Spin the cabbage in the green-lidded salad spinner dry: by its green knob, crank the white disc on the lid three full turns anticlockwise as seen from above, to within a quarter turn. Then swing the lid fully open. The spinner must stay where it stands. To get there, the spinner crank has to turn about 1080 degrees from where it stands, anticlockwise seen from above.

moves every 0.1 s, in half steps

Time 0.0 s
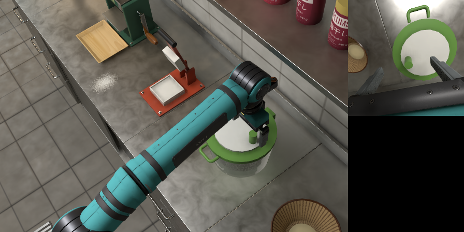C556 R519770412500600500442500581110

R498498499500500500460
R496498499500490500460
R492498497500474500460
R487500493500462500460
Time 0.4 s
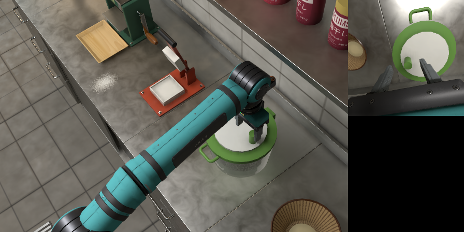C556 R518770412500600500434500575054

R482502491500456500460
R481508493500456500460
R483514494500454500476
R489520496500454500500
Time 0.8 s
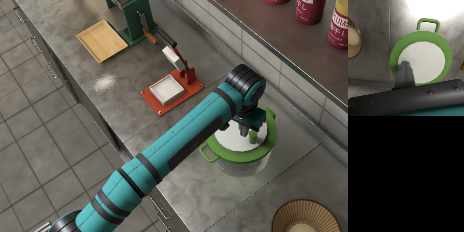C556 R515772411500600500416500554000

R492520497500454500500
R495518496500456500500
R495514496500456500500
R497508497502466501500
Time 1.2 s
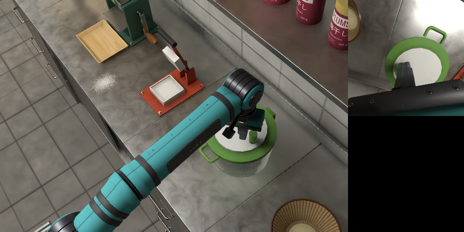C556 R514776410500600500404500528000

hold
R499500497500494500500
hold
hold
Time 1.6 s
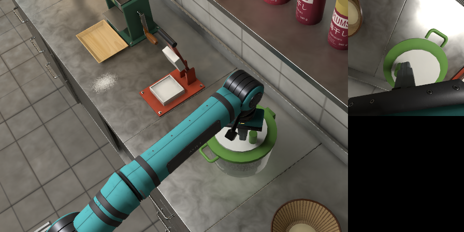C556 R514776410500600500403500523000

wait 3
R499496497
hold
R497496497
hold
hold
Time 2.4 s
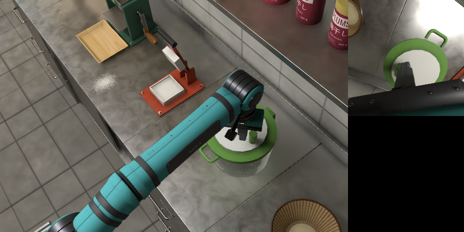C556 R514776410500600500403500523000

hold
R498522499500486500500
R498546499500472500500
R507556498500464500500
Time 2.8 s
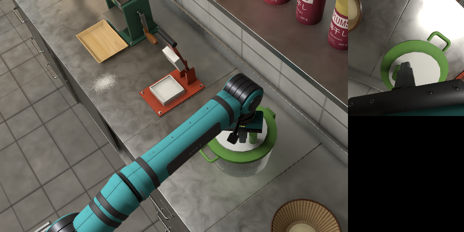C556 R514781410500600500401500513000

R521544501500462500500
R543524509500462500500
R562508524500462500500
R570498548500462500500
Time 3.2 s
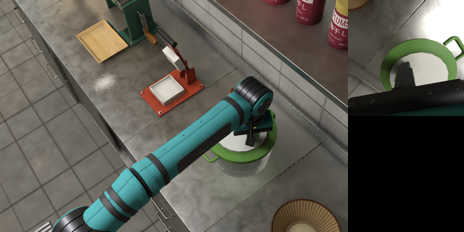C556 R522786413500600500401500489000

R568494571500462500500
R547496595500462500500
R523498610500462500500
R486498612501462498500
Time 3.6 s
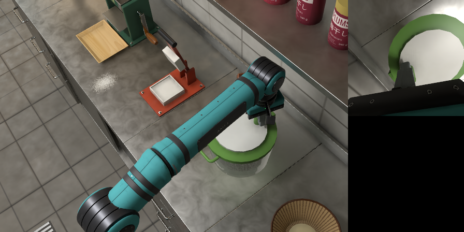C556 R530785430500600499406499465000

R455498603503462499500
R423496579503462499500
R400496554502464501500
R388496517500474500500
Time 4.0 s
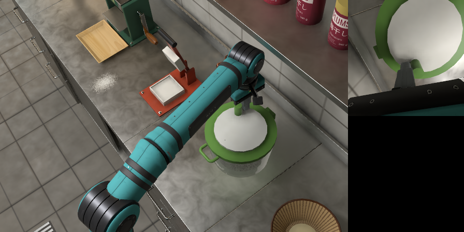C556 R516785444500600500417500444000

R385496483
R399496443502496501500
R420498414
R451498392
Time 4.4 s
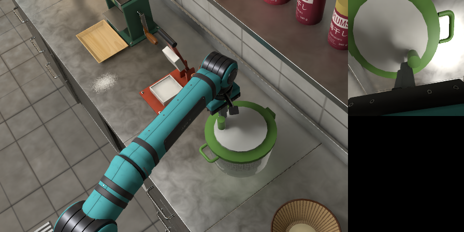C556 R499785434501600500419501441000

R482496383
R522496385
R556498397
R588500425
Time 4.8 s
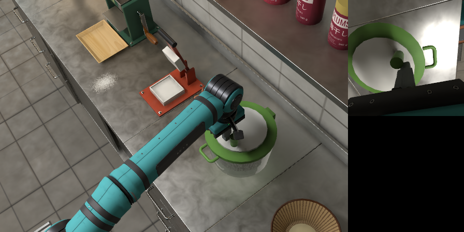C556 R504785414500600501419501441000

R607498455
R616496495
R613496527
R596496564
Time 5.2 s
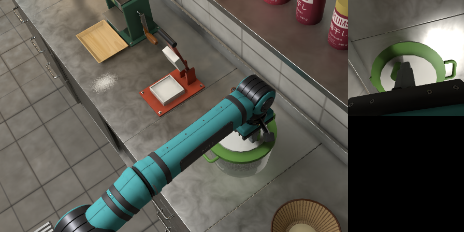C556 R524785414499600501419500441000

R570496589
R533496609
R497498616
R457500610
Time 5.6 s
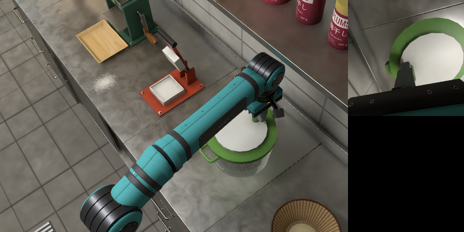C556 R530785434500600500419500441000

R427502591
R404502561
R391502531
R386498492
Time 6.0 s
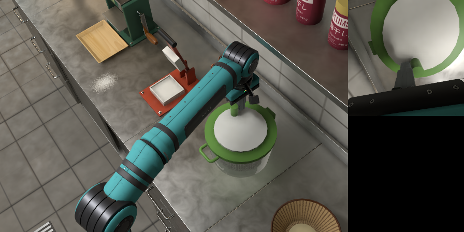C556 R513786444501600500419500441000

R393492456
R414494419
R439498396
R478500384
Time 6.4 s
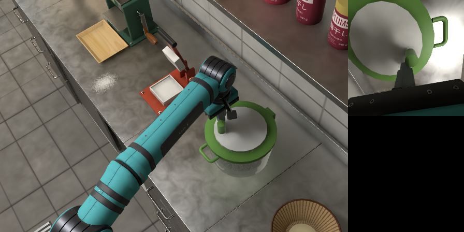C556 R498786430501600500419501441000

R512498383
R549494397
R575494414
R599496448
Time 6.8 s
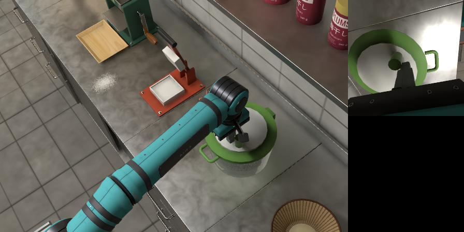C556 R507785412500600501419500441000

R613500481
R613498521
R601494555
R576494586
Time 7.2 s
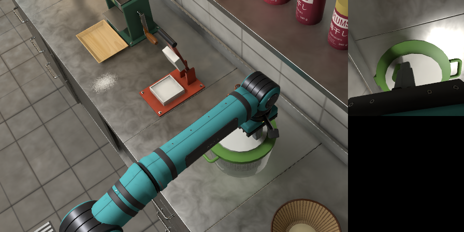C556 R527785417499600500419500441000

R547498606
R507498617
R470498615
R430496596
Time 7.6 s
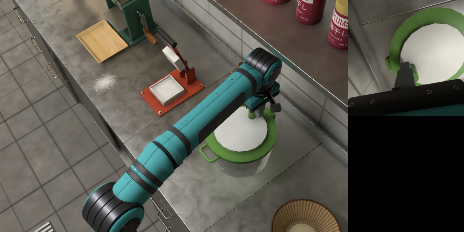C556 R528785438500600500419500441000

R404498572
R387498536
R382500503
R390500463
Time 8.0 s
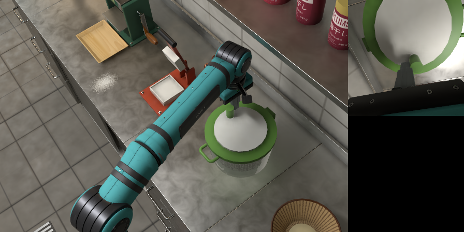C556 R508785444501600500419500441000

R403500434
R432498406
R462494387
R506494381
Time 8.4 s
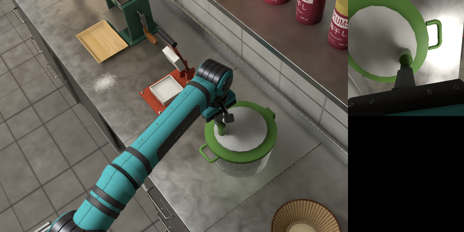C556 R497785427501600500419501441000

R541496385
R570500410
R586500437
R589500466
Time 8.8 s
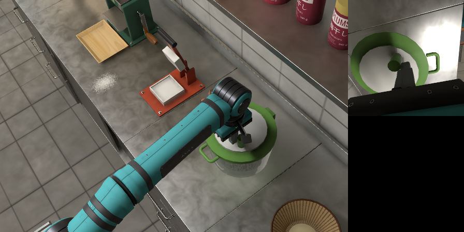C556 R509785412500600501419500441000

R577498485
R549498494
hold
hold
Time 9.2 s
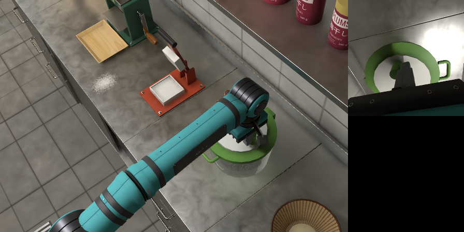C556 R518785411500600500419500441000

hold
hold
hold
hold
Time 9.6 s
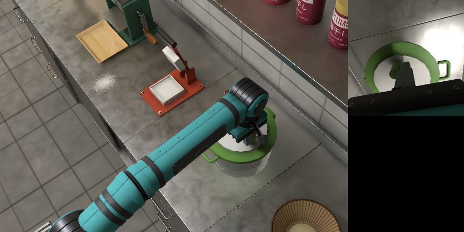C556 R518785411500600500419500441000

hold
hold
hold
hold
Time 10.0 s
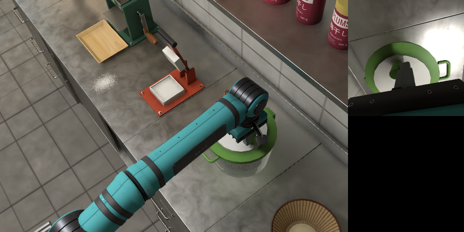C556 R518785411500600500419500441000

hold
R477494492507500486500
R453492483516502472500
R425486473524502462500
R409486470525502460500
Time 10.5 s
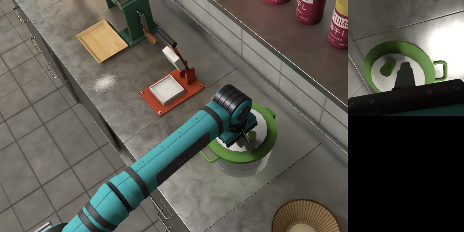C556 R513785409510599506419512442000

R395490473524502462500
R382494473524502462500
R380502472524502462500
R385512470525502460500
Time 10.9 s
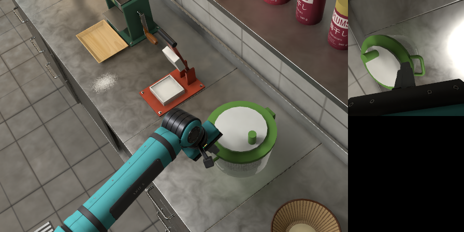C556 R491783404537590521426543448000

R402540476524502462500
R424568481524502462500
R460596492524502462500
R495606502524502462500
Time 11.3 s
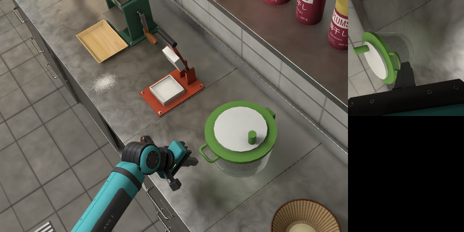C556 R477794400559574533439567458000

R527598518524502462500
R545580529524500462500
R551552531523500464500
R546528527521500465500
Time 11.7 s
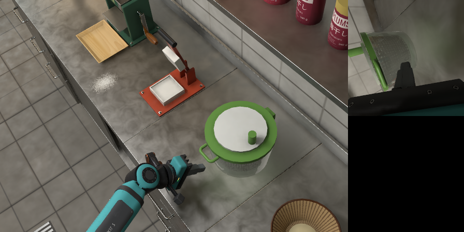C556 R483810404574552542457585470000

R529508519516500474500
hold
hold
hold
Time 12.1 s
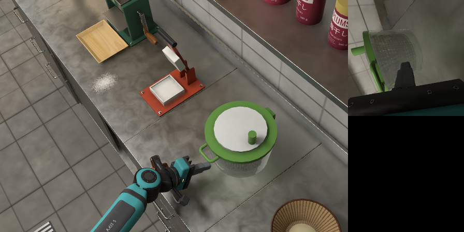C556 R487811407580541545467591476000

hold
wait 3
R501498503
hold
hold
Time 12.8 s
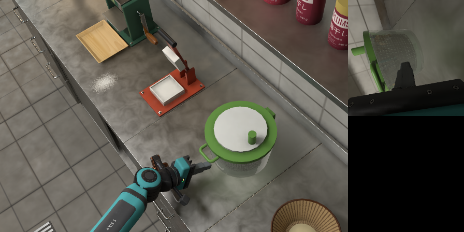C556 R487811407580541545467591476000

hold
R496422499503500497500
R497346501507500492500
R510296508516500480500
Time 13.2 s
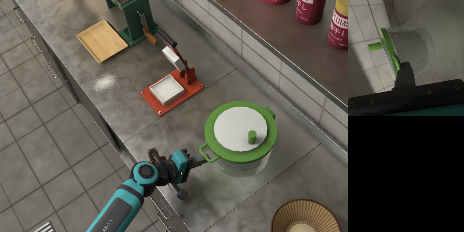C556 R487794407581537546470593478000

R527304520521500469500
R544324531526502463500
R555342536527500459500
R564362542529500459500
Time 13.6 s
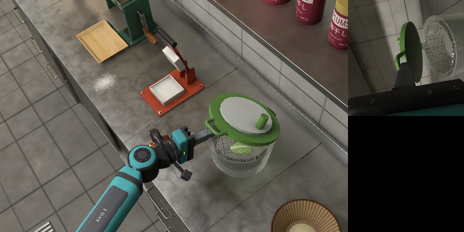C556 R495763413586511549491599493000

R568376547529500459500
R571390551526500463500
R572404555525500464500
R570420554522500468500
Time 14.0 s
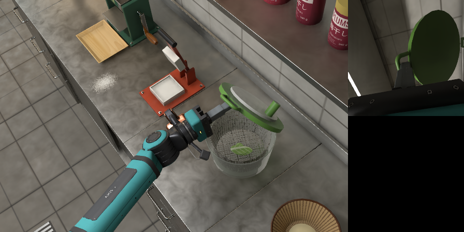C556 R509744422586484549513599510000

R569434552521500469500
R561448545518500474500
R551462537513500481500
R533480527
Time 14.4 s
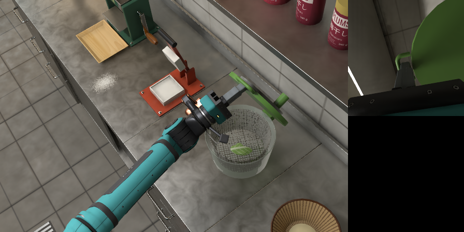C556 R519736430582468546526595519000

R517494517504500495500
R506500506
hold
hold
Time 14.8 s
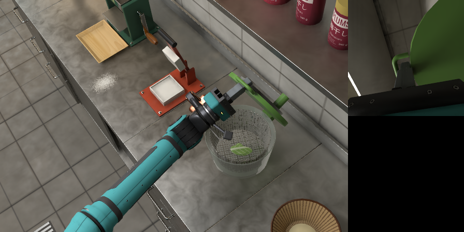C556 R521736432582466546528594520000

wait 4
R497498497
hold
R497498497
hold
hold
R506494500497500501516
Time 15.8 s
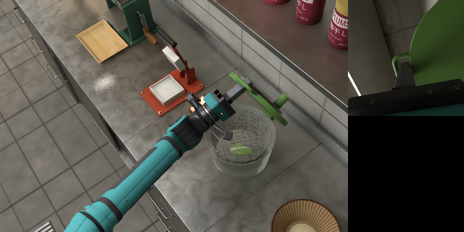C556 R521736432582466546528594520000

R513488505497500503500
R521486512493500508500
R526482518492500512500
R534480523488500517500
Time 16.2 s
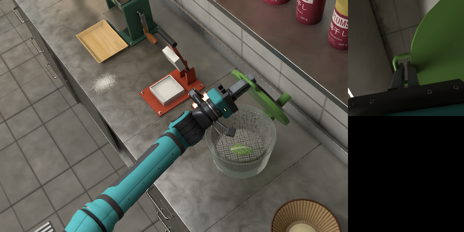C556 R524734434584472547523596516009

R541480527486500521500
R550482533483500524500
R551484535482500526500
R549486534482500526500
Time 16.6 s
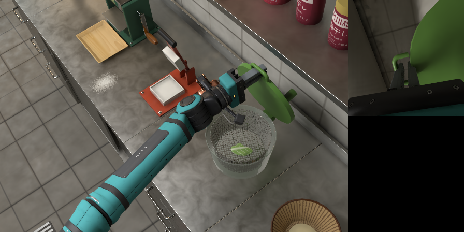C556 R533732440587491549507600505010

R544490531483500524500
R541490527484500522500
R541494527483500524500
R541496527483500524500
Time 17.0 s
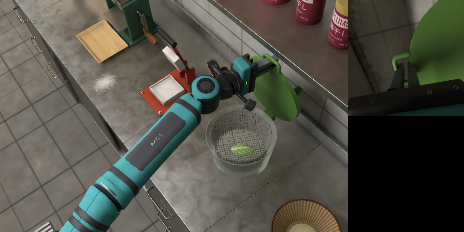C556 R541731446587511549491599494009

R538500524484500522500
R531500521486498516500
R517498512492498510500
hold
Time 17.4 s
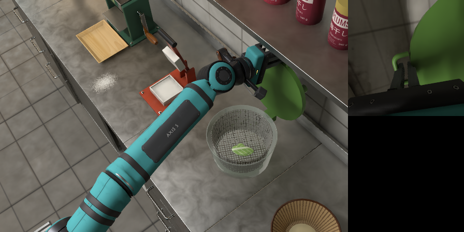C556 R547732450584525548479597485009

hold
R497494497500500500500
hold
hold
R499496497
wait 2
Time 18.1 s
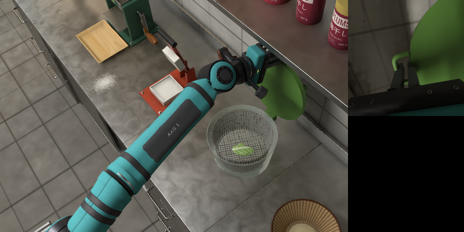C556 R548732450584525548479597485009

R499496497499500502491
hold
hold
hold
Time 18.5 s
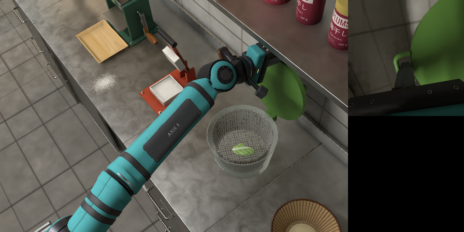C556 R548732450584526548479597485000

hold
R497496497505500493500
R493494495512500485500
R482494491512500483500
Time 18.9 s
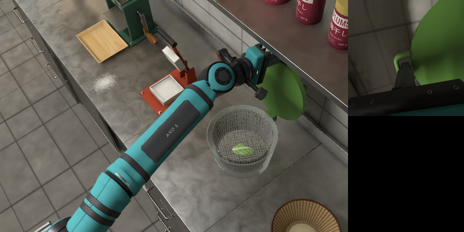C556 R547732450585520549484598489000

R467494484508500488500
R450492474
R432490463501500498540
R417486452500500500540
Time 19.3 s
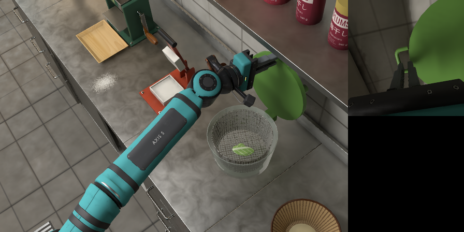C556 R538730445586515549488599491021

R409482445500500500540
R411482445499500502540
R418486450499500502540
R433488461499500502539
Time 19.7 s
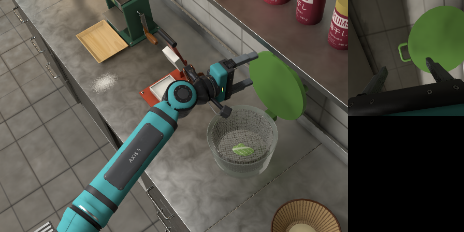C556 R522728436586515549487599491101

R451492472500500500500
R470492483
hold
hold
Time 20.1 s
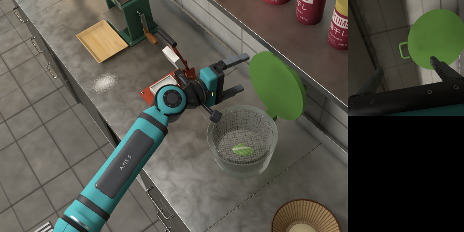C556 R517727433586515549487599491110

hold
hold
hold
hold
